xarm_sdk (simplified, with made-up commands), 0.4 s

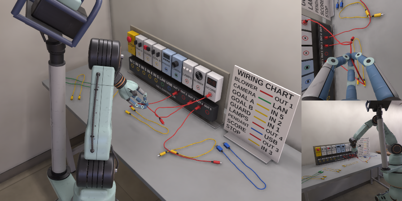R 351 307 169, 54 -34 -77, -66 40 -64, 0, tips 0 -8 148, 7 2 149, -6 2 148. Base. Camera -272 -687 1044, 45 67 -59, 83 -56 -1
arm.set_servo_cartesian([350.8, 307.0, 168.9, -140.3, -0.5, -122.0])
arm.set_gripper_position(0)
arm.move_thumb(0.0, -8.2, 148.5)
arm.move_index(7.2, 2.3, 149.1)
arm.move_middle(-6.5, 1.6, 148.1)
base.move(0.0, 0.0, 0.0)

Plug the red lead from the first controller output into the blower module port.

arm.set_servo_cartesian([363.6, 343.7, 194.0, -140.2, -0.4, -121.9])
arm.set_gripper_position(33)
arm.move_thumb(0.0, 6.1, 140.9)
arm.move_index(-12.3, -7.4, 137.3)
arm.move_middle(10.2, -6.3, 138.2)
